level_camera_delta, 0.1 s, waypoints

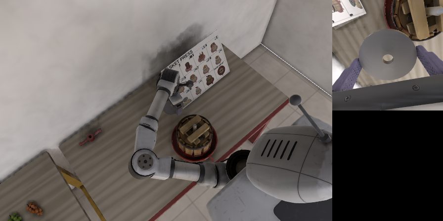R -52 1096 572, -1 100 0, 49 1 -87, 104. Base. Camera 2147, -7 90 44, 100 8 0

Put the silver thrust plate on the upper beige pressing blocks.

R571500443500502499490 B500500500
